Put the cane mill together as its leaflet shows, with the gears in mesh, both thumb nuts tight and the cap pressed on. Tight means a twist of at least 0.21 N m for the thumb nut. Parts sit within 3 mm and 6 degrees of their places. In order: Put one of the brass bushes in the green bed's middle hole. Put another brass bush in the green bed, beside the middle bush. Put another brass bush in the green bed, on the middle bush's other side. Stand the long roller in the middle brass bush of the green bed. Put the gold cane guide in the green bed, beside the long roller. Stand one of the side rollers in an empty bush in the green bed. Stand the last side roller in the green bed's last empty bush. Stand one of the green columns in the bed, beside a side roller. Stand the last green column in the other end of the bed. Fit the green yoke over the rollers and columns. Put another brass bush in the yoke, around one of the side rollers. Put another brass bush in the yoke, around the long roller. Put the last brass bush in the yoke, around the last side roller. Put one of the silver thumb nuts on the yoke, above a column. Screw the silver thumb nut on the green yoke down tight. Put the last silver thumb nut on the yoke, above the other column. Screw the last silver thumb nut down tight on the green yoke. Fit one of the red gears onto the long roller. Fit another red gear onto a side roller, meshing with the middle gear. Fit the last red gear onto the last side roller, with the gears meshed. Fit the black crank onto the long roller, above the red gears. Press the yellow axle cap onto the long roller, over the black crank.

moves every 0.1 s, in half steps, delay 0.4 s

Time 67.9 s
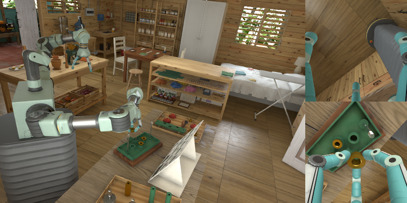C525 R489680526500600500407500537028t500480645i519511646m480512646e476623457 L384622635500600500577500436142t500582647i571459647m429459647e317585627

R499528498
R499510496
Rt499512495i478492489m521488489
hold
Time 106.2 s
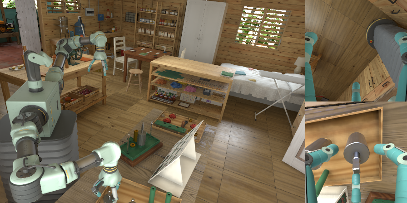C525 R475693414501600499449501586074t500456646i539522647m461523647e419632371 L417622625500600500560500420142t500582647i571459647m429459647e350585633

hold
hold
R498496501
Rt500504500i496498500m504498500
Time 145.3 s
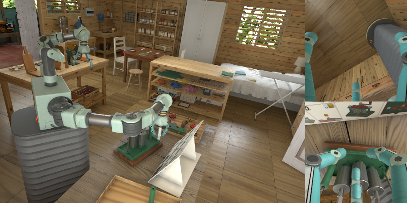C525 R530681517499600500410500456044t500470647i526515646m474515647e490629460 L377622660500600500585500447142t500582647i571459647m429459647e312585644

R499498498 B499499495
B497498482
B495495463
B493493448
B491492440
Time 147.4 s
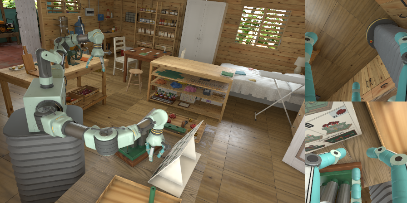C525 R522681471500600500402500479044t500470647i526515646m474515647e468629425 L407622647500600500569500428142t500582647i571459647m429459647e340585647

R499452401500510498500
R502458377500512498500
R501476365500512500500
R503500367500512500500
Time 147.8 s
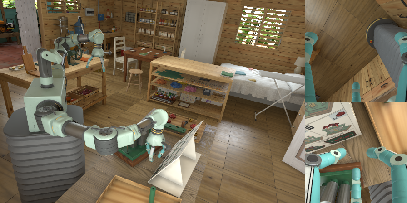C525 R522679469500600500402500480044t500470647i526515646m474515647e467628424 L407622647500600500569500428142t500582647i571459647m429459647e340585647

R503518384500512500500
R502534420
R500540455498504500500
R500530484498502500500
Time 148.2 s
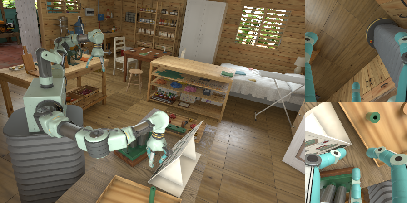C525 R522673449501600500401501487044t500470647i526515646m474515647e461624415 L407622647500600500569500428142t500582647i571459647m429459647e340585647

hold
hold
hold
R496496501
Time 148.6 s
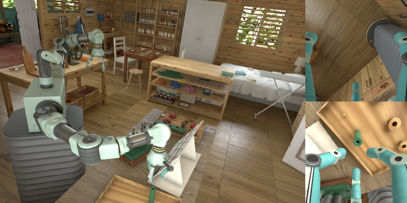C525 R523678432500600501400500492044t500470647i526515646m474515647e457627409 L407622647500600500569500428142t500582647i571459647m429459647e340585647

hold
hold
hold
hold
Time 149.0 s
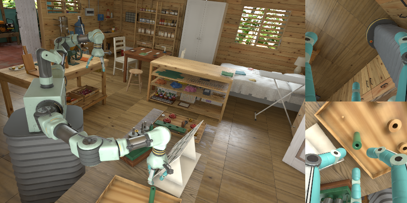C525 R523680432500600500400500493044t500470647i526515646m474515647e456628409 L407622647500600500569500428142t500582647i571459647m429459647e340585647

hold
R498496501
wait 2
R496514499
R497532497
R497556497
R497568497
R497568497
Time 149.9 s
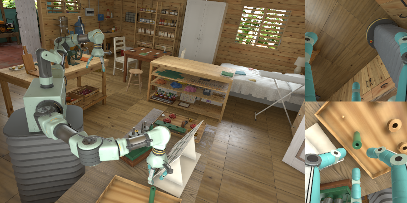C525 R523680432501600500400500493044t500470647i526515646m474515647e456628409 L407622647500600500569500428142t500582647i571459647m429459647e340585647

R497558497
R496542499
R496532499
hold
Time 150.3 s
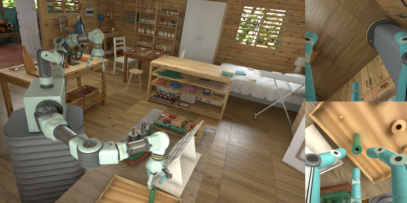C525 R523688432500600500400500493044t500470647i526515646m474515647e456632408 L407622647500600500569500428142t500582647i571459647m429459647e340585647

R498506500
hold
hold
Rt500505500i497498500m504498500
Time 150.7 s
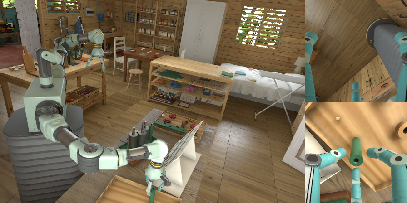C525 R523698431500600500400500493044t500470647i526515646m474515647e456636408 L407622647500600500569500428142t500582647i571459647m429459647e340585647

hold
Rt500505500i497498500m504498500
Rt500505500i496498500m504498500
Rt500505500m504498500
Rt500505500i496498500m504497500
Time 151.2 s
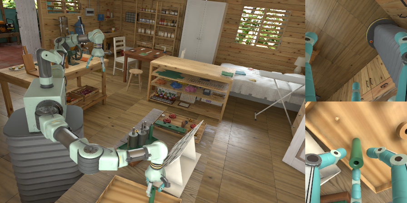C525 R523699431500600500400500493040t500473647i525514646m476514647e456637408 L407622647500600500569500428142t500582647i571459647m429459647e340585647

Rt500505500i496498500m504497500
Rt500501500m504497500
Ri496498500m505498500
Rt500502499i500499500m501500499
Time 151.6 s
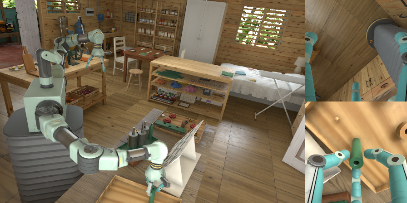C525 R523699431500600500400500493030t500479647i521512646m480512647e456637408 L407622647500600500569500428142t500582647i571459647m429459647e340585647

Rt500509497i493496497m508496496
Rt500515493i486492492m515492491
Rt500515493i483490491m517490491
Rt500511495i487492493m513491493
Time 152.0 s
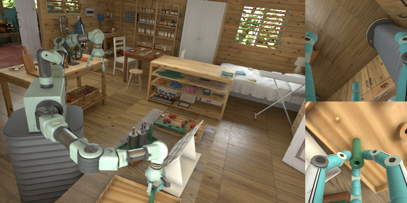C525 R523699431501600500400501493024t500481647i518511647m483509647e456637408 L407622647500600500569500428142t500582647i571459647m429459647e340585647

hold
hold
R498486501
R498468501
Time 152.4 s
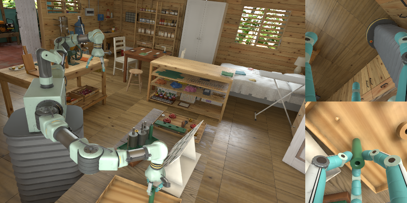C525 R523699431500600500400500493020t500484646i517510646m485509646e456637408 L407622647500600500569500428142t500582647i571459647m429459647e340585647

R490446518i486492492m513491492
R474432547t500513494i484491491m515490491
R456420582500502500500t500515493i482490490m517489490
R443416612t500516492i482489490m518488489
R439416629
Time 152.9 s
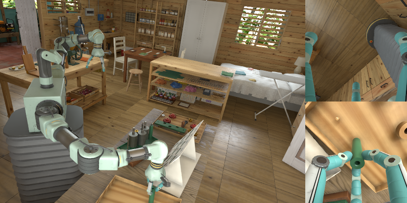C525 R523697431500600500400500493020t500483646i517510646m485509646e456636408 L407622647500600500569500428142t500582647i571459647m429459647e340585647

R438422640500502500500t500515492
R440424640
R439426638500504502500
R436424631
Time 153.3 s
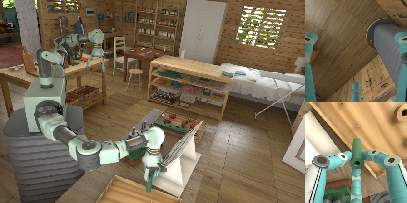C525 R517685443501600500400501494019t500484646i517510646m485509646e456631408 L407622646500600500569500428142t500582647i571459647m429459647e340585647

R430422629501504502500
R428420629
R430420631502502500500
R432424630500502500500
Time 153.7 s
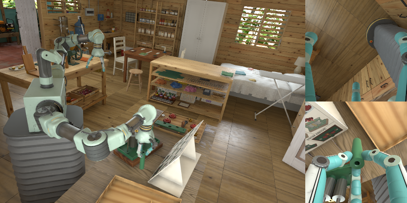C525 R507672468501600499400501495019t500484646i517510646m485509646e461625415 L407622647499600500569500428142t500582647i571459647m429459647e340585647

R436430625
R445454602500502500500
R463488569502502500500
R480512534
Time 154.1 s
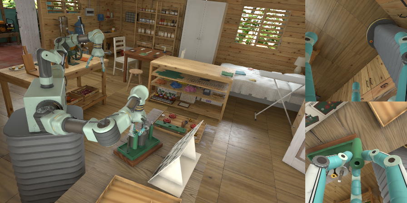C525 R495658492501600500400501497019t500484646i517510646m485509646e468617429 L407622647500600500569500428142t500582647i571459647m429459647e340585647

hold
hold
hold
hold
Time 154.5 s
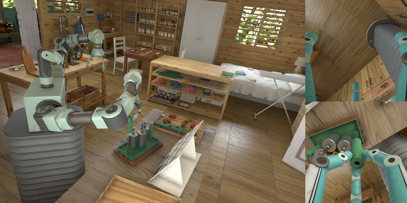C525 R485650512501600499400501498019t500484646i517510646m485509646e473611446 L407622647500600500569500428142t500582647i571459647m429459647e340585647

R496496499
R498500501
R500506502
R500512502
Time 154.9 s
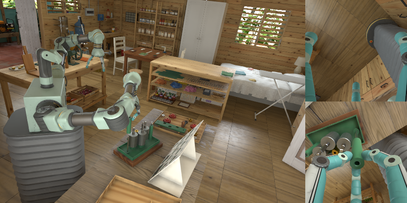C525 R484652513501600500400501498019t500484646i517510646m485509646e474613447 L407622647499600500569500428142t500582647i571459647m429459647e340585647

R500514500
R499512498
R499510498
R497508497
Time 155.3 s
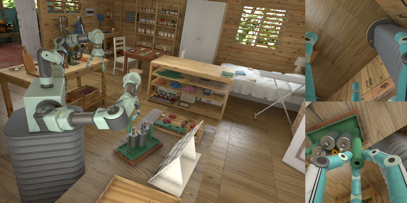C525 R484652514501600500400501498019t500484646i517510646m485509646e474614447 L407622647500600500569500428142t500582647i571459647m429459647e340585647

hold
hold
hold
Rm517487489
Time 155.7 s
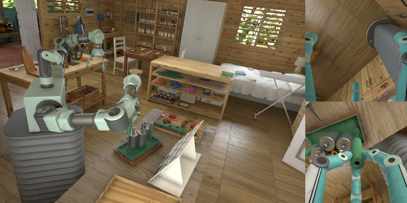C525 R484655514500600500400500498019t500484646i517510646m485509646e474616447 L407622647500600500569500428142t500582647i571459647m429459647e340585647

hold
R499496496
hold
R499496494
hold
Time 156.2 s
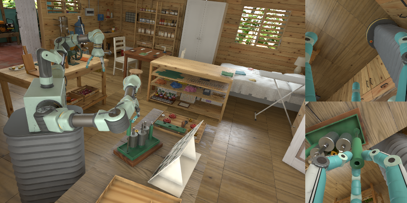C525 R484656514501600500400501498019t500484646i517510646m485508646e475616447 L407622647500600500569500428142t500582647i571459647m429459647e340585647

hold
hold
R499512498
R499528498
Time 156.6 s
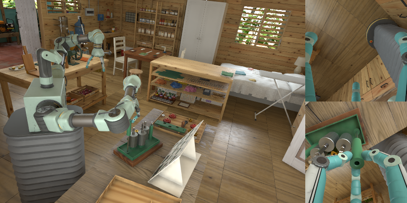C525 R484656514501600500400501498019t500484646i517510646m485508646e475616447 L407622647500600500569500428142t500582647i571459647m429459647e340585647

R497546497
R495556495
R497568495
R497578495
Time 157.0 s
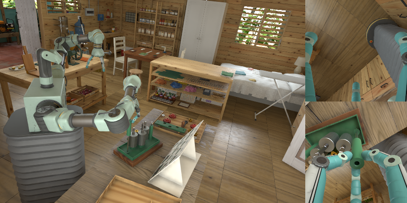C525 R484657514501600500400501498019t500484646i517510646m485508646e475617447 L407622647500600500569500428142t500582647i571459647m429459647e340585647

R497584495e505566495
R495584495e503570495
R497574495e501558494
R499562496e500544500
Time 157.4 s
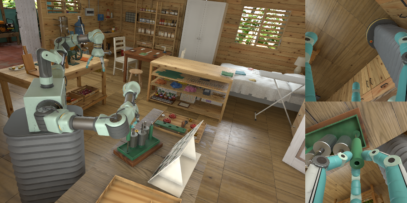C525 R484667514500600500400500498019t500484646i517510646m485508646e476624446 L407622647500600500569500428142t500582647i571459647m429459647e340585647

R499542496
R499528498t500512494i487492493m514491492
R499512498t500504498i495497498m505497498
Rt500499500i501500500m499500500
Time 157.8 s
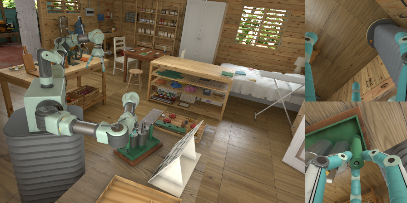C525 R484683513500600500400500498019t500483646i516509645m484508646e476635444 L407622647500600500569500428142t500582647i571459647m429459647e340585647

Rt500498500i502501500m498501500
Rt500497500i503501500m498502500
Rt500496500i503502500m497502500
Rt500494500i505503500m496503500
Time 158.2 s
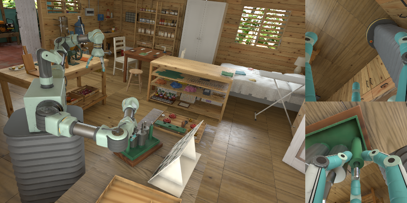C525 R484689513501600500400501498020t500483646i517510646m484508646e476639444 L407622647500600500569500428142t500582647i571459647m429459647e340585647

Ri503502500
Rt500497500i501501501m498502500
Ri500500501
R499494498
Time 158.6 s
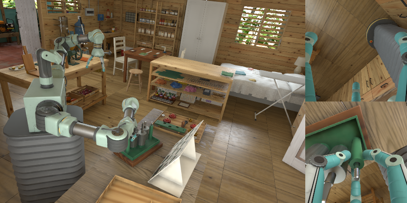C525 R484689513501600500400500498027t500479646i519511646m481510646e476640444 L407622647500600500569500428142t500582647i571459647m429459647e340585647

R500480498
R501458496
R499428494
R496404483
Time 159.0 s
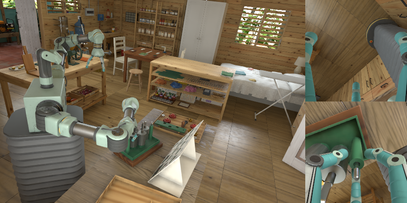C525 R484689513501600500400501498035t500474647i522513647m478512646e476640444 L407622647500600500569500428142t500582647i571459647m429459647e340585647

R492390455
R487386423t500497500i503502500m497502500
R486388396
R485390388t500497500
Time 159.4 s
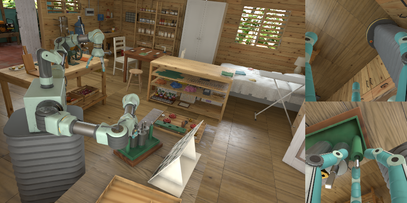C525 R485681513501600500400501498035t500474647i522513647m478512646e476635444 L407622647500600500569500428142t500582647i571459647m429459647e340585647

R487396390
R486406402t500498500i502501500m498502500
R489426423t500498500
R492448447
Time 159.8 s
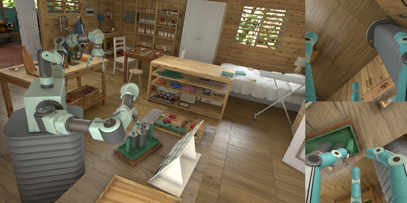C525 R483659497501600500400501498041t500471647i525515647m475514646e469619430 L407622647500600500569500428142t500582647i571459647m429459647e340585647

R497470470m499500500
hold
hold
hold
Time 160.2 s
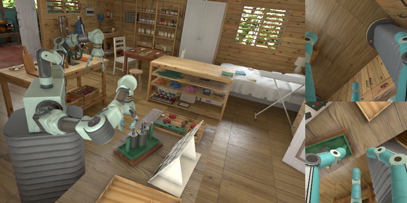C525 R481646483501600500400501498045t500469647i526515647m474515646e462612421 L407622647500600500569500428142t500582647i571459647m429459647e340585647

R496498499
hold
hold
L494498501
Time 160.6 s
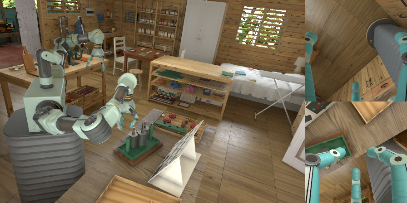C525 R481643481500600500400500498046t500469647i527516647m473515646e460610419 L407622647500600500569500428142t500582647i571459647m429459647e340585647

L489500504500498500500
L484500507499496498500
L482502508499494498500
L477502511499492498500e481508502
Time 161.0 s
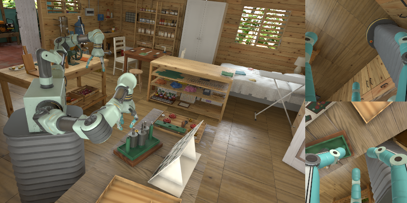C525 R481643481501600500400501498046t500469647i527516647m473515646e460610419 L407622647500600500569500428142t500582647i571459647m429459647e340585647

L473506512499490498500e477508501
L470508515497490497500e473512502
L468510515497488497500e470518503
L465512516495488497500e470522505
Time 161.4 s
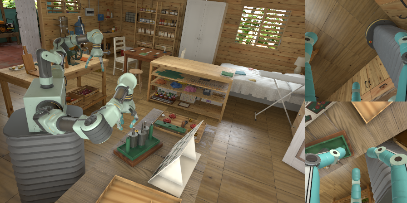C525 R481643481500600500400500498046t500469647i527516647m473515646e460610419 L405623648501600499571499430142t500582647i571459647m429459647e338587647

L463516516495488497500e466528506
L461520518493488494500e466532506
L461524516493488496500e466536506
L464528514491488496500e468538507
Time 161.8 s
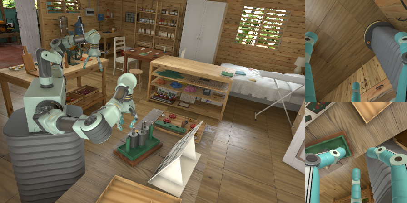C525 R481643481501600500400501498046t500469647i527516647m473515646e460609419 L400625651503600497576496435142t500582647i571459647m429459647e333589647

L467532511491488496500e469542509
L469536509489488495500e471546510
L472540506489490495500
L477544503489492495500
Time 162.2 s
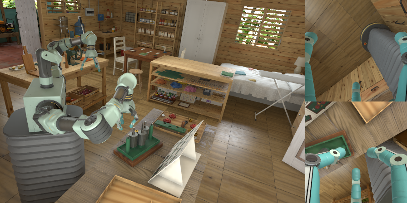C525 R481643481500600500400500498046t500469647i527516647m473515646e460610419 L393629654506600493580491441142t500582647i571459647m429459647e326595649

L484544500488494497500
R499498498 L491544496486496497500e492556515
L498546491486498497500e502562519
L503546486488500497500e506564520
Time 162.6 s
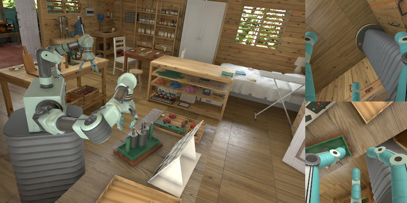C525 R481643481500600500400500498046t500469647i527516647m473515646e460610419 L388636656510599486584484448142t500582647i571459647m429459647e320604650

L510544484490502498500e512560519
L515540481490504498500e518554519
L522538476490506498500e526550519
L527534473492508498500e532546520
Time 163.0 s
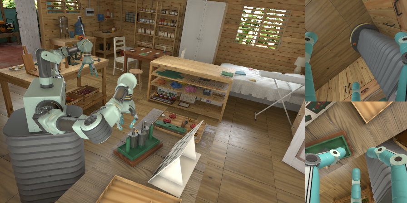C525 R481643481500600500400500498046t500469647i527516647m473515646e460610419 L387645656513597478584478451142t500582647i571459647m429459647e317615652

L532530470494510501500e538544521
L534522469496510499500e546536523
L536518469498512501500e547528519
L536514469500512500500e547518519
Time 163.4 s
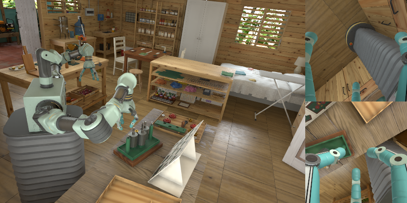C525 R481643481501600500400501498046t500469647i527516647m473515646e460610419 L391652652514595472583473451142t500582647i571459647m429459647e319624655

L534510469502512500500e548512515
L534504469504512501500e550508514
L532498470506512501500e555502513
L532494470508512502500e555498511
